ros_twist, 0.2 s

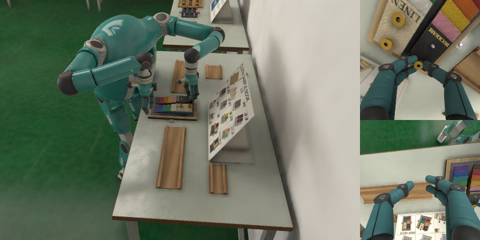R 433 -246 997, 0 1 -100, -57 82 0, 23, tips 0 -21 145, 12 19 146, -12 20 147. L 438 50 908, 0 0 -100, -94 33 0, 9, tips 0 13 145, 12 -13 146, -12 -13 146. Base. Camera 1231 -956 1813, -50 58 -64, 75 66 1

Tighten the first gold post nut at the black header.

right_twist: {linear: {x: 0.000, y: 0.000, z: 0.000}, angular: {x: 0.00, y: 0.00, z: 0.00}}
right_gripper: {position: 0.024}
right_thumb: {thumb_x: 0.000, thumb_y: 0.000, thumb_z: 0.000}
right_index: {index_x: 0.000, index_y: 0.000, index_z: 0.000}
right_middle: {middle_x: 0.000, middle_y: 0.000, middle_z: 0.000}
left_twist: {linear: {x: 0.000, y: 0.003, z: 0.005}, angular: {x: 0.00, y: -0.01, z: -1.91}}
left_gripper: {position: 0.000}
left_thumb: {thumb_x: 0.000, thumb_y: 0.000, thumb_z: 0.000}
left_index: {index_x: 0.000, index_y: 0.000, index_z: 0.000}
left_middle: {middle_x: 0.000, middle_y: 0.000, middle_z: 0.000}
cmd_vel: {linear: {x: 0.000, y: 0.000}, angular: {z: 0.00}}
